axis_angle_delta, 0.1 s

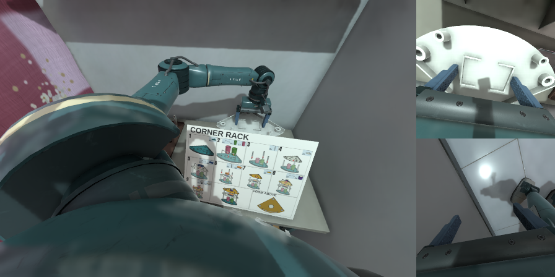R 32 -377 443, 1 -3 -100, -53 85 -3, 110. L 536 334 971, 0 0 -100, -68 73 0, 110. Base. Head 52 46. Camera 79 63 1382, 43 55 -72, 78 -62 0

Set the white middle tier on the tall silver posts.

right position: 0.0 0.0 0.0
left position: 0.0 0.1 0.8; gripper: 11.0
base: 0.0 0.0 0.0
